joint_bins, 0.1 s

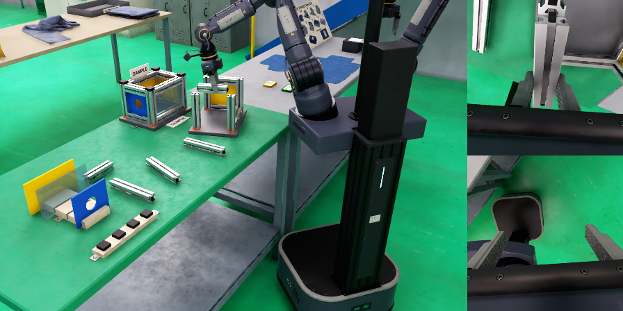R joints -14 -6 -12 106 -22 82 5, 333 -295 351, 0 0 -100, 0 -100 0, 110. L joints -11 39 -91 99 33 75 -21, 273 493 208, -10 -18 -98, 88 -47 0, 30. Torso joints 595. Base. Camera -1457 961 888, 83 -26 -49, -30 -95 0

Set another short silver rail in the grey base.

128 128 128 128 128 128 128 255 123 127 125 134 129 120 127 46 128 128 128 128
